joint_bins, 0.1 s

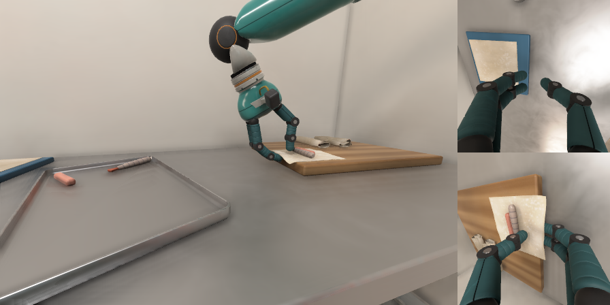R joints 132 59 -108 99 97 -95 -22, 512 -255 884, -5 -49 -87, 9 86 -50, 20, tips 0 -19 145, 12 18 147, -12 18 147. L joints 116 92 -79 113 97 -81 48, 507 308 935, 19 0 -98, -98 1 -19, 21, tips 0 20 145, 12 -19 146, -12 -18 147. Torso joints 381. Base. Head -18 12. Camera 184 -29 958, 93 -30 -21, -31 -95 0

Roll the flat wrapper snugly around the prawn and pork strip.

128 128 128 128 128 128 128 32 128 130 128 128 126 128 128 125 128 128 128 128 128 128 128 128 44 128 128 128 128 128 128 128 128 128 128 128 128 128 128 128
